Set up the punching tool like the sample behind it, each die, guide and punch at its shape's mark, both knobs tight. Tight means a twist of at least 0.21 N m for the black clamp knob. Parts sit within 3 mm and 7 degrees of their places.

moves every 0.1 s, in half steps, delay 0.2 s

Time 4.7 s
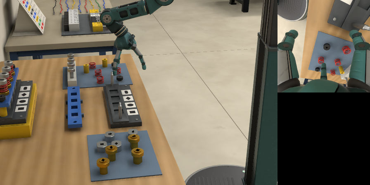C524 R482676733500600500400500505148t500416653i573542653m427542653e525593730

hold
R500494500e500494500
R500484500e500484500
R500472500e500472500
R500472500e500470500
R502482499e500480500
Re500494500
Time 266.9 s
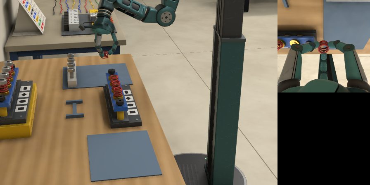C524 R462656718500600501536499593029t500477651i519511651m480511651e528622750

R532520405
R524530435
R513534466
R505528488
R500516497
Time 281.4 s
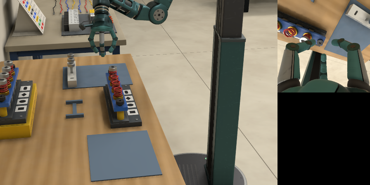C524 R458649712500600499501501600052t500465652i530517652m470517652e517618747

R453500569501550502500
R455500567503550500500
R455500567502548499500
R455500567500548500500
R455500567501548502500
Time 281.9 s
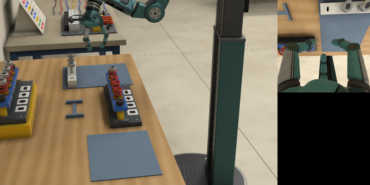C524 R445649731501600500547500588052t500465652i530517652m470517652e513617754

R456500566501548502500
R455498567501548502500
R453498569501550502500
R453500571501550502500
R450500574501548502500
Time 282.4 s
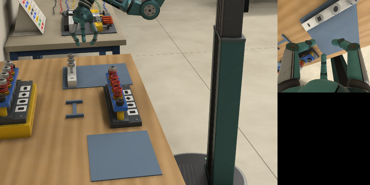C524 R434649749501600499580500560052t500465652i530517652m470517652e509614759

R448502578501548502500
R445504583501548502500
R440516590501548502500
R440532590501544502500
R457564563501526502500
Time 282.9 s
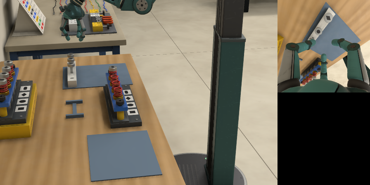C524 R420650769500600499598500521052t500465652i530517652m470517652e499608765

R479588531501510502500
R496586508
R500560500
R500534497
R500516497
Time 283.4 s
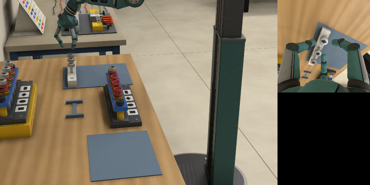C524 R413667780500600500600500504052t500465652i530517652m470517652e495603769

hold
R500502500
hold
hold
R503512497t500503500i498499500m502499500
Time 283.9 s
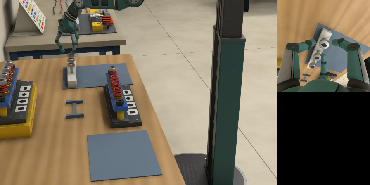C524 R413670780500600500600500505052t500465652i530517652m470517652e495603768

R503524497t500505500i496498500m504498500
R503532497t500505500
R500528500t500505500i496498500m504498500
R500518500t500504500i496498500m504498500
Rt500501500i498499500m502499500
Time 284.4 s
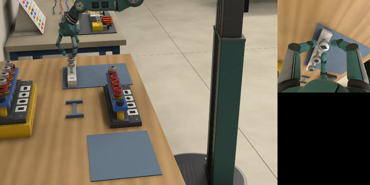C524 R413676779500600500600500505043t500471652i526515652m474515652e494602768

Rt500505498i494496498m506496498
Rt500501500i499500500m501499500
Rt500504499i495497498m505497498
Rt500502501i498499501m502499501
Rt500503501
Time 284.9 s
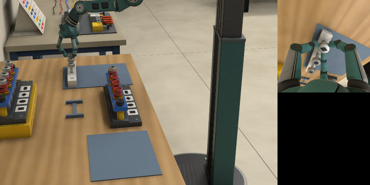C524 R413676779500600500600500505032t500476652i521512652m479512652e494602768

Rt500501500i499499500m501499500
Rt500505497i493496496m507496496
Rt500509496i488493494m512493494
R500496500t500509496
R500476500
R500450500
R500416500
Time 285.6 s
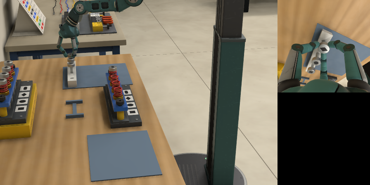C524 R413675779500600500600500505029t500478651i520511651m480512651e494603768

R500388500
R500372500500500497500
R502370496500498497500
R513380476500488497500
R530400449500474500500
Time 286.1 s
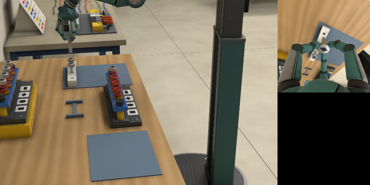C524 R413648779500600500600500505029t500478651i520511651m480512651e495603768

R548436417500462500500
R560468394500456497500
R566490386500452497500
R565496387500450497500
R563500392499450498500
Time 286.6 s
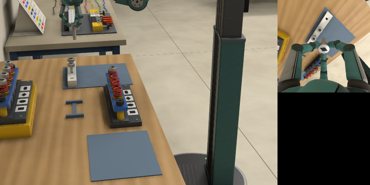C524 R425633759500600501594500535029t500478651i520511651m480512651e499608761

R559500397499450498500
R556500400499450498500
R558500401499448498500
R558500401499450498500
R558500401499450498500
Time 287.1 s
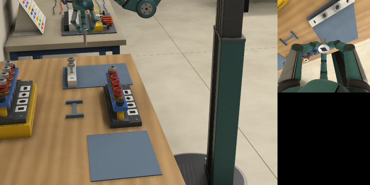C524 R440633733499600501570500572029t500478651i520511651m480512651e507613752

R556500400499450498500
R558500401499450498500
R559500397499450498500
R563500392499452498500
R565500387499454498500
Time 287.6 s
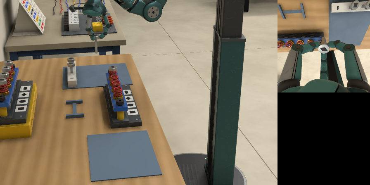C524 R455634708500600501532499595029t500478651i520511651m480512651e511614743

R566504389500456500500
R561516396500464500500
R554530409499472498500
R535542442499484498500
R516544476
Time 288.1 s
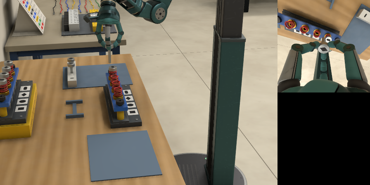C524 R471637681500600501497499600029t500478651i520511651m480512651e516614731

R503532497
R498516501
R498506501
R500504500
hold
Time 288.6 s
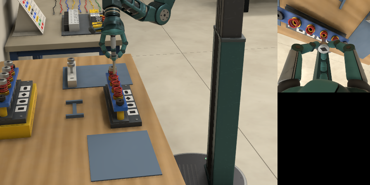C524 R473644677500600501495499600029t500478651i520511651m480512651e519615731

hold
hold
hold
hold
hold
R500498503
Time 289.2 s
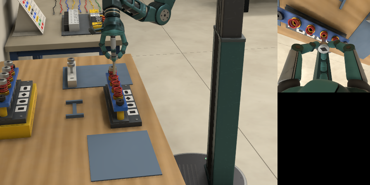C524 R473644677500600501495499600029t500478651i520511651m480512651e519615731

hold
hold
hold
R500500500t500507497i489495495m512494495
R498502501499500498500i489495495m512494495
R498504501497500497500i489495495m512494495
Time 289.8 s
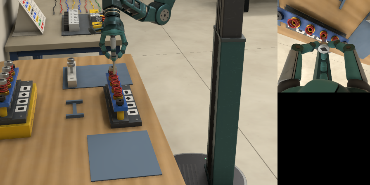C524 R473644678500600501495499600029t500478651i520511651m480512651e519615732

R498506501i489495495m511494495
R500510500i489495495
R500510500i489495495
R500510500i489495495
R500510500i489495495
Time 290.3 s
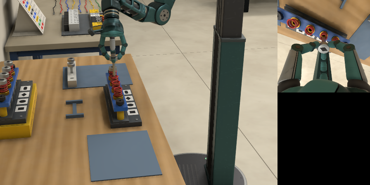C524 R473647678501600500495500600029t500477651i520511651m480511651e519615732

R500512500i489495495
R500510500i489495495
R500510500i489495495
R500510500i489495495
R501510502i489495495
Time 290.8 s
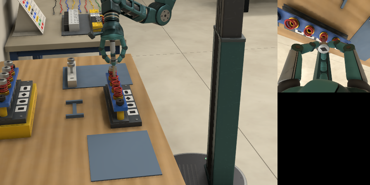C524 R473649678501600500495500600029t500477651i520511651m480511651e520616733

R501510502i489495495
R500510500i489495495
R500510500i489495495
R500510500i489495495
R501512502i489495495
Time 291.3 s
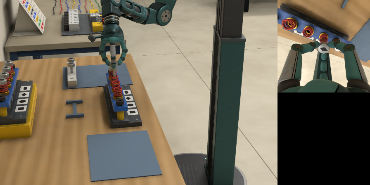C524 R473652678501600500495500600029t500477651i520511651m480511651e520616733

R500512500i489495495
R500510500i489495495
R500510500i489495495
R501510502i489495495
R500510500i489495495m512494495
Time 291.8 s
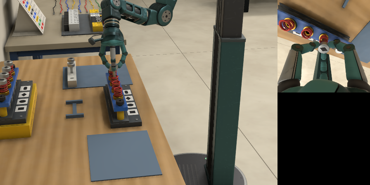C524 R473656678501600500495500600029t500477651i520511651m480511651e521617734

R500510500i489495495m512494495
R500510500i489495495m512494495
R500510500i489495495m511494495
R500510500i489495495
R500510500i489495495
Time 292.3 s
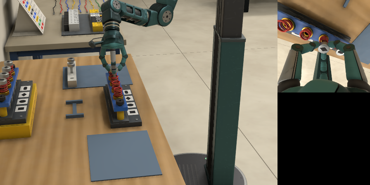C524 R473658678501600500495500600029t500477651i520511651m480511651e522617734

R500510500i489495495
R500510500i489495495
R501510502i489495495
R501512502i489495495
Ri489495495m512494494
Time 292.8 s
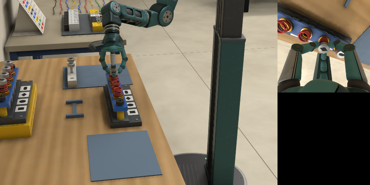C524 R473661678501600500495500600029t500477651i520511651m480511651e522617735

R500504500i489495495m512494494
Ri489495495m512494495
Ri489495495m511494495
Ri489495495m511494495
Rt500504499i494498498m506497498
Rt500499500i499500500m501500500
R500498500i501500500m499500500
R500496500t500499500i501501500m499501500
R500486500t500498500i502501500m498501500
